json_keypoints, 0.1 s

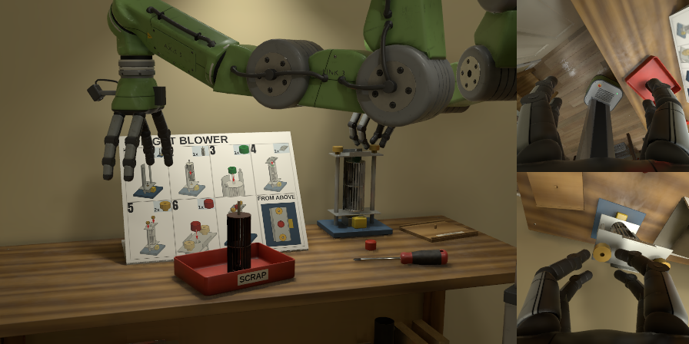R 556 -473 1083, 14 -4 -99, 27 96 -1, 35, tips 19 -25 146, 18 25 147, -18 25 147, -18 -25 146. L 516 279 1116, 0 0 -100, 45 -89 0, 126, tips 18 74 147, 18 -74 147, -18 -74 147, -18 74 147. Base. Camera -372 916 1298, 68 -71 -18, -72 -69 0
{"right": {"points": [539.9, -467.8, 1201.6, 549.1, -499.5, 1083.1, 563.6, -446.7, 1082.7], "thumb": [18.6, -25.4, 146.3], "index": [18.4, 25.3, 146.5], "middle": [-18.4, 25.4, 146.7], "ring": [-18.4, -24.9, 146.2]}, "left": {"points": [516.2, 279.7, 1235.8, 548.6, 214.1, 1115.8, 483.3, 344.8, 1115.7], "thumb": [18.4, 74.0, 146.6], "index": [18.4, -74.1, 146.5], "middle": [-18.4, -74.1, 146.5], "ring": [-18.4, 74.1, 146.5]}, "base": [0.0, 0.0, 0.000]}

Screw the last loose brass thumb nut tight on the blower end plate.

{"right": {"points": [539.0, -468.4, 1201.5, 562.1, -491.5, 1082.8, 550.6, -437.6, 1082.9], "thumb": [18.6, -25.3, 146.3], "index": [18.4, 25.0, 146.4], "middle": [-18.4, 25.3, 146.7], "ring": [-18.4, -24.6, 146.4]}, "left": {"points": [516.2, 279.8, 1235.7, 548.6, 214.2, 1115.8, 483.4, 344.9, 1115.6]}, "base": [0.1, 0.0, 0.000]}
